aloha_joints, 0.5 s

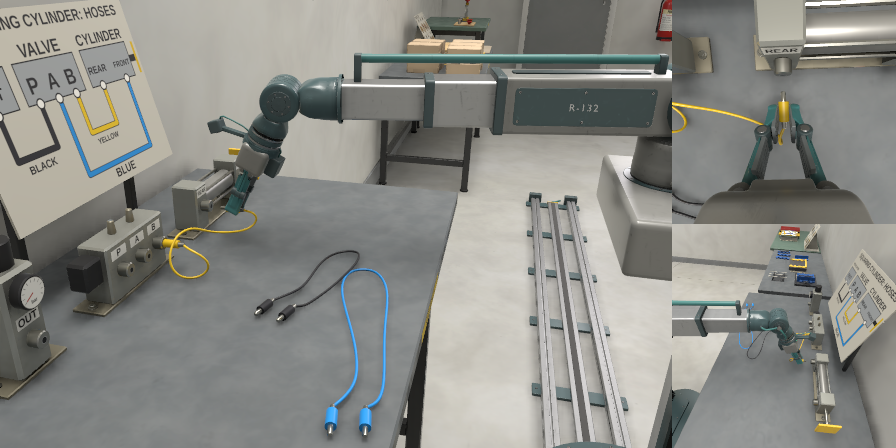R joints -9 89 92 121 -5 -64 10, 813 111 66, 43 0 -90, 0 -100 0, 13. Torso joints 639. Camera 347 1111 490, 24 -89 -39, -97 -26 0
[-0.165, 1.559, 0.092, 0.121, -0.079, -1.115, 0.181, 0.13, 0.639]

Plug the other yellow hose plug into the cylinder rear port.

[-0.162, 1.562, 0.097, 0.126, -0.079, -1.118, 0.178, 0.00, 0.639]
